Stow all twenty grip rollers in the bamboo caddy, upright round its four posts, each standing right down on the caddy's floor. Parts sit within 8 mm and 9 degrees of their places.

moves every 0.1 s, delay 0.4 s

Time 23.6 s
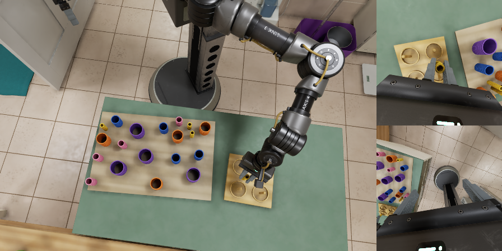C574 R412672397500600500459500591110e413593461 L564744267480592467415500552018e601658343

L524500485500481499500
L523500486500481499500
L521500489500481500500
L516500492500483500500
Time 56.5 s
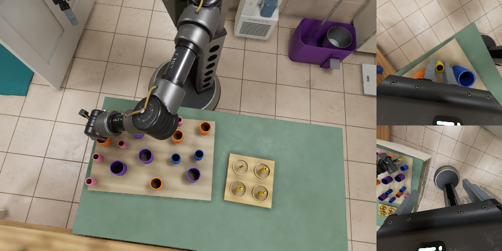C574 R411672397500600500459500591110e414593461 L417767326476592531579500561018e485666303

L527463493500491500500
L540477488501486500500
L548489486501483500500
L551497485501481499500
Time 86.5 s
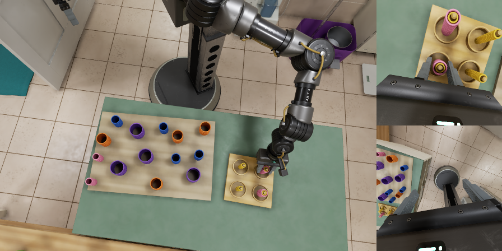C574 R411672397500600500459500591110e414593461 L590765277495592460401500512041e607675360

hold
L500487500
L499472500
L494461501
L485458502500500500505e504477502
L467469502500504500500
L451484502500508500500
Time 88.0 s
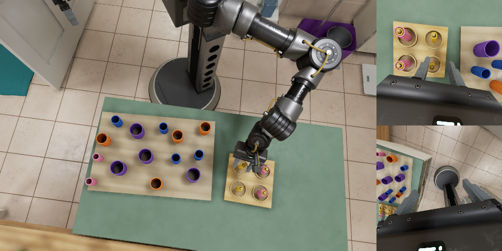C574 R411672397500600500459500591110e413593461 L558747279487592462406501534044e605665351

L440501504501517500500e473500463
L440500505501517500500e468500462
L440500505500517500500e466498463
L440500505500517500500
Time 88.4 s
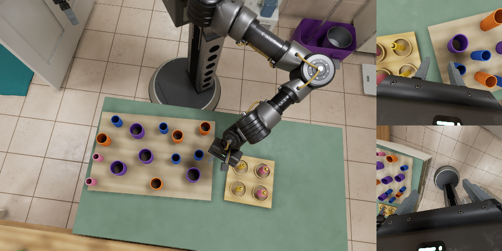C574 R411672397500600500459500591110e414593461 L534747281478592466417501555044e597666338

L440500505500517500500
L440500505500517500500
L440500505500517501500
L440500505501517501500
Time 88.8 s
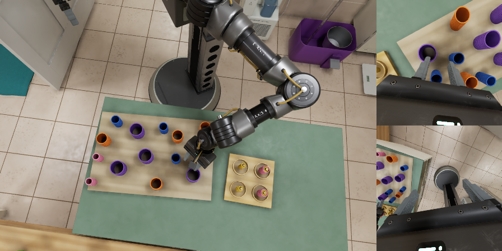C574 R411672397500600500459500591110e413593461 L509748283471592473432501574044e584665322

L440500506501517500500
L441500506500517500500
L440499505500517500500
L441499505500517500500
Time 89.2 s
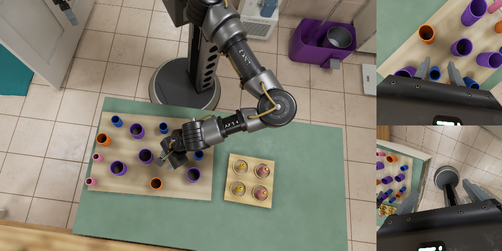C574 R411672397500600500459500591110e413593461 L484748285466592481452501588044e565661308

L441500505500517500500
L441501505500517501500
L442504506500516501500
L444506506500516500500
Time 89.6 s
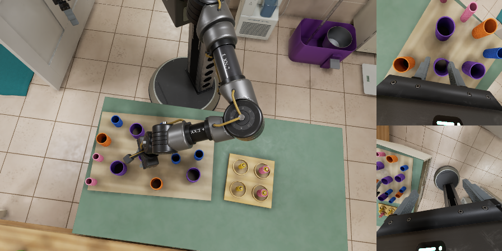C574 R411672397500600500459500591110e413593461 L459748287462592491475500597044e541657298

L448510505499517500500e442502505
L456512504499516500500
L467511503500514501500
L478508503500511501500
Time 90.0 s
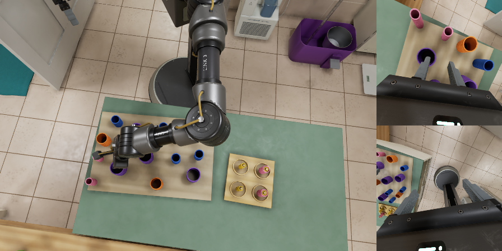C574 R411672397500600500459500591110e413593461 L435749290461592500499499600044e517657296

L490505501500506500500
hold
L501500500
hold
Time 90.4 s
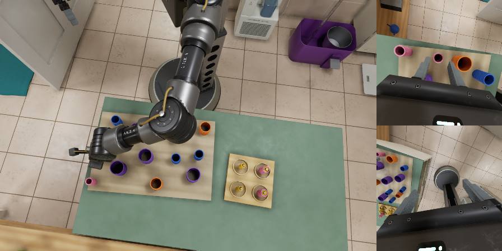C574 R411672397500600500459500591110e414593461 L416754292462592509522499598044e496659299

hold
L500513500
L499526500
L500530500
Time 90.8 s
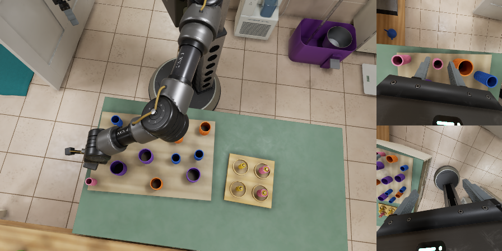C574 R411672397500600500459500591110e414593461 L414755292463592511527499596044e492659300

L499524500
L500514500
hold
hold
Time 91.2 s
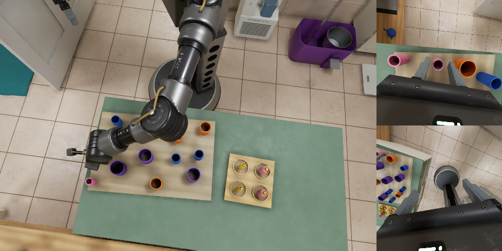C574 R411672397500600500459500591110e414593461 L414760292463592511527499596044e491663301

L501499501500500500474
hold
hold
hold
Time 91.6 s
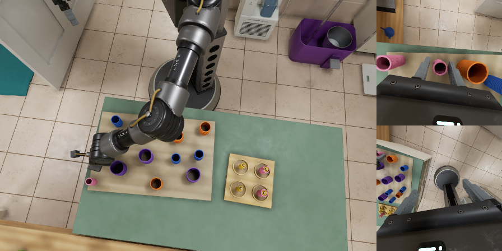C574 R411672397500600500459500591110e414593461 L413767292463592511527499596044e489667302

hold
hold
hold
hold
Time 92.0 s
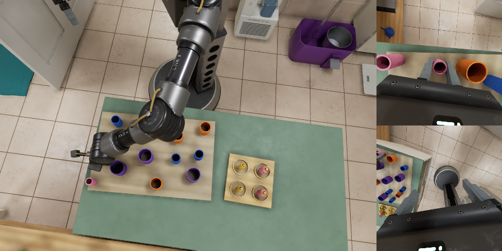C574 R411672397500600500459500591110e414593461 L414767292463592511527499596028e489667301

L500488500
L500474500
L500460500
L504454500
L517455497500497500500
L533464493500493500500
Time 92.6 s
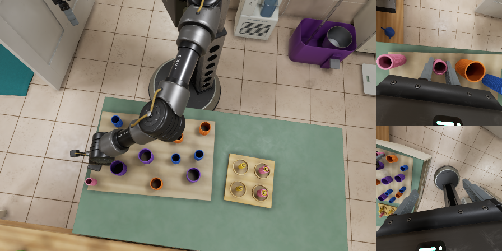C574 R411672397500600500459500591110e414593461 L414764292463592511527499596028e490666301

L546478490500488500500
L553491488500486500500e555495495
L555498487501485500500e555499498
L555500488501484500500
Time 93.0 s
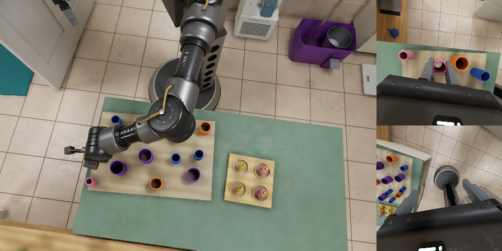C574 R411672397500600500459500591110e414593461 L418746291462592509524500597028e497656299

L555501489500484499500
L555501488500485499500
L555500488500485500500
L556500488500484500500
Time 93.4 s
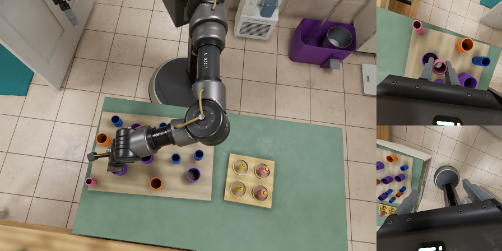C574 R412672397500600500459500591110e413593461 L439742286461592502504500600028e519653296

L556501488500484500500
L555501488500484500500
L555501488500485499500e545513522
L555500488500485499500e543515524
